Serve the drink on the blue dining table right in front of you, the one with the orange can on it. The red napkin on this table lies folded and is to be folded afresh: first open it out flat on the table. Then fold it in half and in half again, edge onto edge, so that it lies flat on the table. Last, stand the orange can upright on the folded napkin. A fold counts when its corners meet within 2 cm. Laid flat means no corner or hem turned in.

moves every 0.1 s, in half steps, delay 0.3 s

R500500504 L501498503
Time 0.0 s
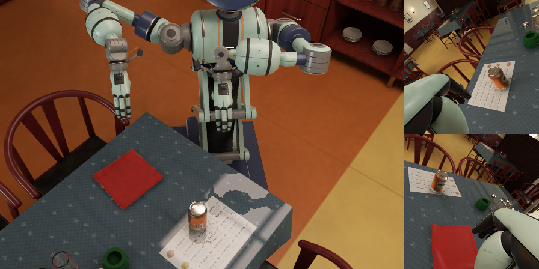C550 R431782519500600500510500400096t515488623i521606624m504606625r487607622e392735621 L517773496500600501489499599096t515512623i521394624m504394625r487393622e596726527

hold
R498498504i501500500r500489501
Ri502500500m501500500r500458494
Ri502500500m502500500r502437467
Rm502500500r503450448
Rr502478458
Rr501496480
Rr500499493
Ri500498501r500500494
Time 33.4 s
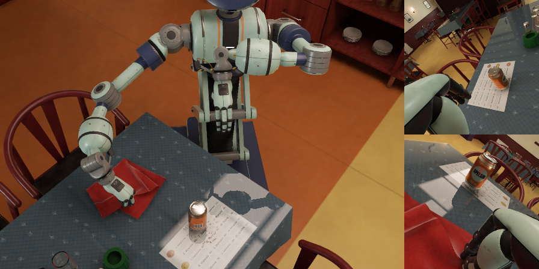C550 R438835447499600500588501452000t516538626i524548625m508549627r490543556e409788538 L517773496500600501489499599096t515512623i521394624m504394625r487393622e596726527

R559496521500484500500
R557496524500482500500
R555498528500482500500
R556498531501484498500
R553498531501484498500
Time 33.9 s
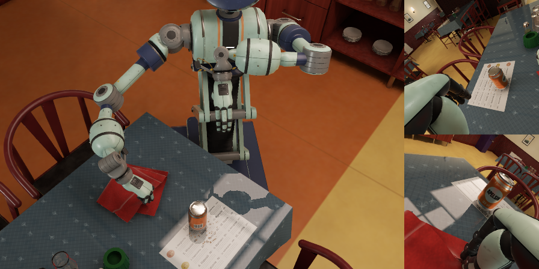C550 R452834450499600500594501465000t515538626i524548625m508549627r490543556e411789536 L517773496500600501489499599096t515512623i521394624m504394625r487393622e596726527

R551498532500484500500i497492497
R549500536500486500500
R547502539500486500500
R545504543499486497500
R543504546499486497500e511508492
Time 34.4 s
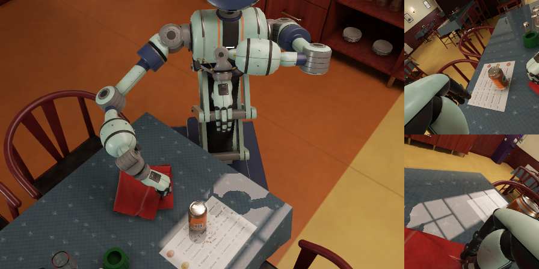C550 R468834459499600500598501481000t515538626i524548625m508549627r490543556e413792536 L517773496500600501489499599096t515512623i521394624m504394625r487393622e596726527

R542506548500486500500
R537506550500486500500
R524504536500490500500
R509500516
hold
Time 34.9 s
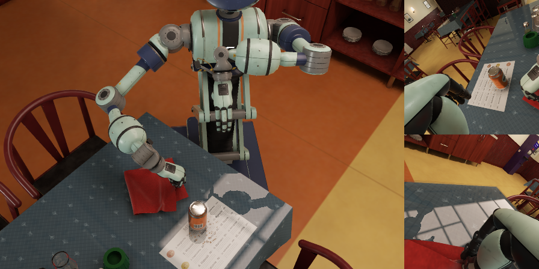C550 R480836470500600500600500494000t515538626i524548625m508549627r490543556e412793538 L517773496500600501489499599096t515512623i521394624m504394625r487393622e596726527

hold
hold
hold
hold
hold
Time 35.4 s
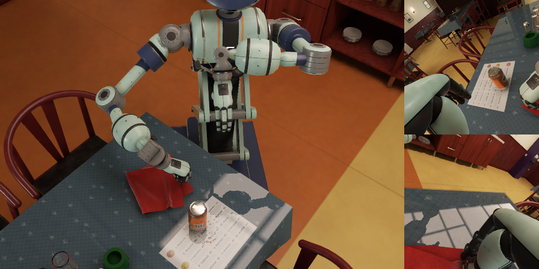C550 R481837472500600500600500496000t515538626i524548625m508549627r490543556e412794539 L517773496500600501489499599096t515512623i521394624m504394625r487393622e596726527

hold
hold
hold
hold
hold
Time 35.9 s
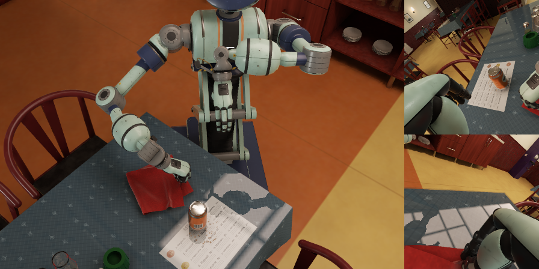C550 R481837472500600500600500496000t515538626i524548625m508549627r490543556e412794539 L517773496500600501489499599096t515512623i521394624m504394625r487393622e596726527

hold
hold
hold
hold
hold
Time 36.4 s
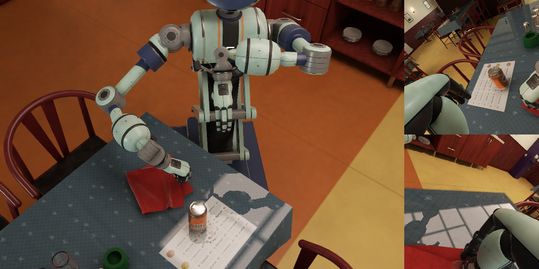C550 R481837472500600500600500496000t515538626i524548625m508549627r490543556e412794539 L517773496500600501489499599096t515512623i521394624m504394625r487393622e596726527

hold
hold
hold
hold
hold
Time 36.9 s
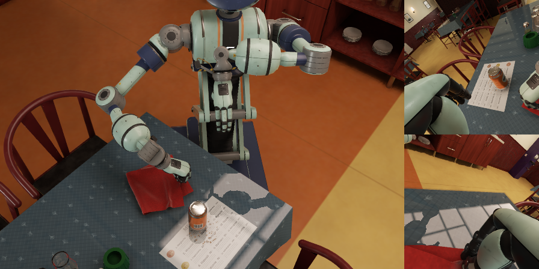C550 R481837472500600500600500496000t515538626i524548625m508549627r490543556e412794539 L517773496500600501489499599096t515512623i521394624m504394625r487393622e596726527

hold
hold
hold
hold
hold
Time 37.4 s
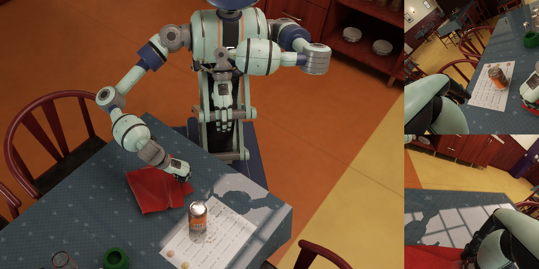C550 R481837472500600500600500496000t515538626i524548625m508549627r490543556e412794539 L517773496500600501489499599096t515512623i521394624m504394625r487393622e596726527

hold
hold
hold
hold
hold
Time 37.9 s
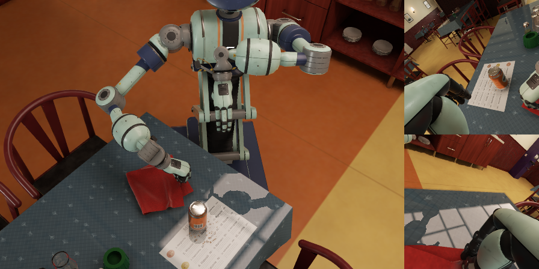C550 R481837472500600500600500496000t515538626i524548625m508549627r490543556e412794539 L517773496500600501489499599096t515512623i521394624m504394625r487393622e596726527

hold
hold
hold
hold
hold
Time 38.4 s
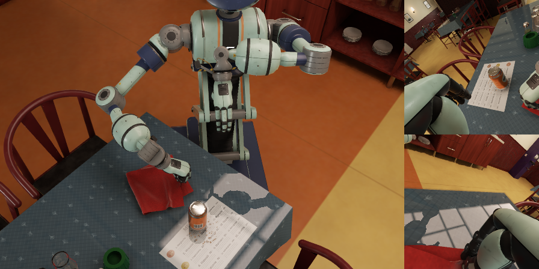C550 R481837472500600500600500496000t515538626i523548625m508549627r490543556e412794539 L517773496500600501489499599096t515512623i521394624m504394625r487393622e596726527

hold
hold
hold
hold
hold
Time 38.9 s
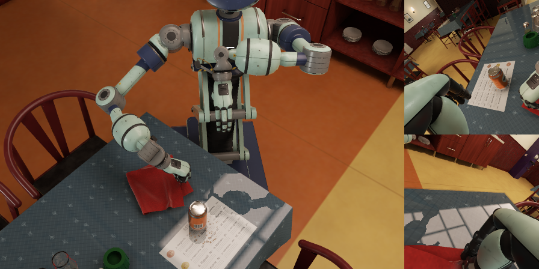C550 R481837472500600500600500496000t515538626i523548625m508549627r490543556e412794539 L517773496500600501489499599096t515512623i521394624m504394625r487393622e596726527

hold
hold
hold
hold
hold
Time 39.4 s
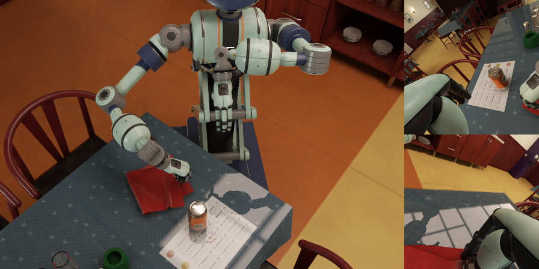C550 R481837472500600500600500496000t515538626i523548625m508549627r490543556e412794539 L517773496500600501489499599096t515512623i521394624m504394625r487393622e596726527

hold
hold
hold
hold
hold
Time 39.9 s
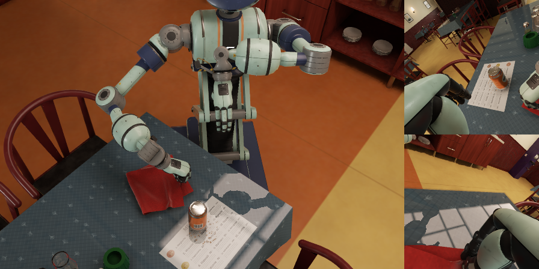C550 R481837472500600500600500496000t515538626i523548625m508549627r490543556e412794539 L517773496500600501489499599096t515512623i521394624m504394625r487393622e596726527

hold
hold
hold
hold
hold
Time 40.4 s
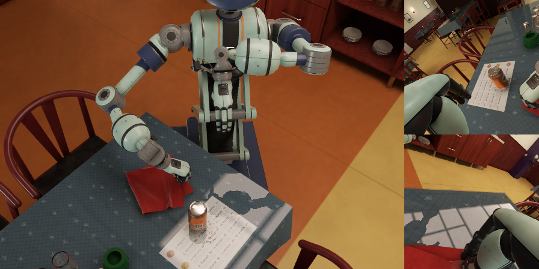C550 R481837472500600500600500496000t515538626i523548625m508549627r490543556e412794539 L517773496500600501489499599096t515512623i521394624m504394625r487393622e596726527

hold
hold
hold
Rm497491495
Rt501513495i499498499m498497496r500499502
